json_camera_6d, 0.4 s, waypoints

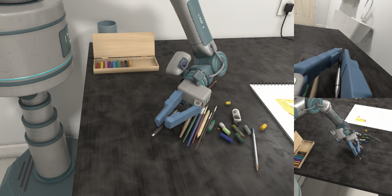R 38 59 604, -62 64 -45, -78 -46 42, 6. Camera 1190, 3 -82 -57
{"arm": {"position": [0.038, 0.059, 0.604], "rotation": [-0.058, -0.611, -0.790, -0.783, -0.462, 0.415], "gripper": 0.006}}

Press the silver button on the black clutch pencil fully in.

{"arm": {"position": [0.048, 0.046, 0.613], "rotation": [-0.004, -0.609, -0.793, -0.875, -0.382, 0.298], "gripper": 0.007}}
